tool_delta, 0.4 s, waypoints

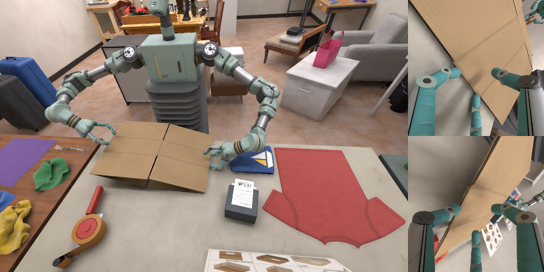R -527 630 631, 73 68 -10, 67 -73 -9, 63, tips 0 -40 147, 34 20 146, -34 20 146. L -18 732 569, -84 54 11, -53 -84 7, 64, tips 0 40 147, 35 -20 147, -35 -20 147. Base. Camera 1561, -5 71 70, 100 7 0

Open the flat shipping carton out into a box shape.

R500531490492500500497t500504499i500500500m500500500 L500502502499500500497t500500500i500503500m501504500 B500500500
